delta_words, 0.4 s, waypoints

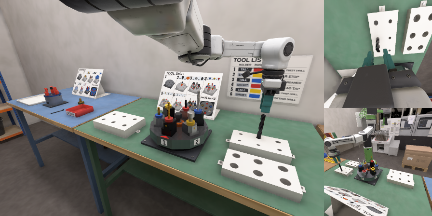R 412 236 570, 0 100 0, -44 0 -90, 31. Base. Camera 415, -1 36 93, 100 4 0

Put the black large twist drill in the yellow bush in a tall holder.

R right 1 down 43 tipaway 0 B500500500
